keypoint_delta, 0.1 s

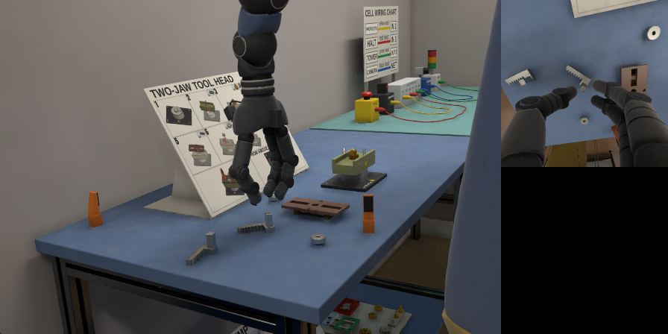R 6 295 975, 0 100 0, 73 0 68, 26, tips 0 -25 176, 15 23 178, -15 23 178. Camera 1233, -2 25 97, 100 7 0

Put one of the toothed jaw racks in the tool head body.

R500504500497499497504499503t500499500i500500500m500500500
